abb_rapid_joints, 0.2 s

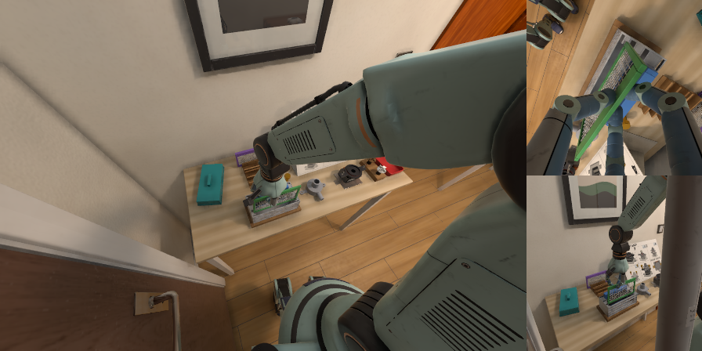R joints -29 5 129 -4 37 15, 311 179 999, 5 5 -100, 96 28 6, 12, tips 0 -6 146, 15 10 147, -15 10 147. Torso joints 284. Base. Camera 43 207 1523, 56 -3 -83, -5 -100 0
MoveAbsJ [-28.8,5.0,128.5,-4.3,36.5,15.4], vmax, fine, tool0;
g_MoveTo 12.3;
Set_thumb [0.0,-6.2,145.7];
Set_index [15.1,10.0,147.0];
Set_middle [-14.8,10.4,147.0];
Set_torso [284.1];
Set_base [0.0,0.0,0.0];

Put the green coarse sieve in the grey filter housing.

MoveAbsJ [-28.0,5.1,129.5,-3.2,34.4,14.3], vmax, fine, tool0;
g_MoveTo 0.0;
Set_thumb [0.0,8.0,137.0];
Set_index [12.4,-0.9,143.9];
Set_middle [-11.0,-0.7,143.2];
Set_base [-0.2,-0.1,0.0];
